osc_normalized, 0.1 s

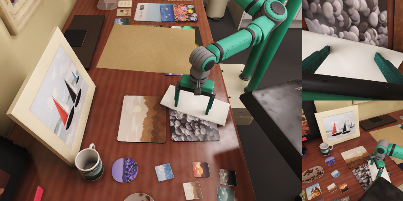R 50 501 18, 0 0 -100, 95 -31 0, 128. Camera 216 1123 799, 2 -65 -76, -100 -2 0

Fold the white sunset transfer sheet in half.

[0.006, 0.001, 0.082, 0.000, 0.000, 0.000, -1.00]
